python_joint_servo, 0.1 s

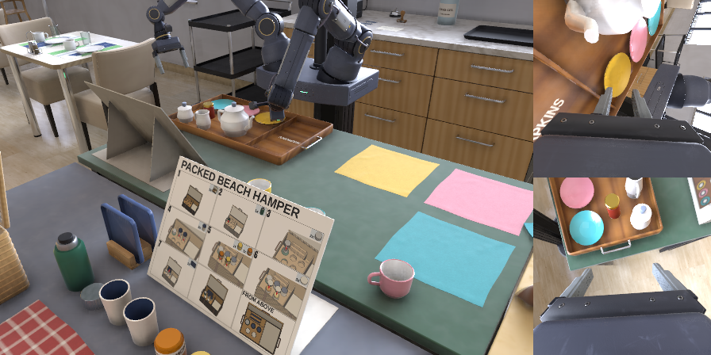R joints 61 29 21 85 -4 68 -121, 385 -472 184, 7 43 -90, 98 -18 0, 109. L joints -7 60 -12 98 -146 -68 116, 349 37 92, -57 -61 -56, -38 -40 83, 35. Torso joints 575. Base. Camera 1545 1008 711, -66 -56 -51, -63 77 -3
right.servo_j([1.062, 0.502, 0.368, 1.481, -0.063, 1.194, -2.119])
right.gripper.move(0.109)
left.servo_j([-0.125, 1.043, -0.204, 1.702, -2.553, -1.183, 2.018])
left.gripper.move(0.035)
torso.move(0.575)
base.move(0.000, 0.000, 0.000)

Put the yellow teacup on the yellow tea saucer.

left.servo_j([-0.129, 1.031, -0.207, 1.699, -2.555, -1.198, 2.026])
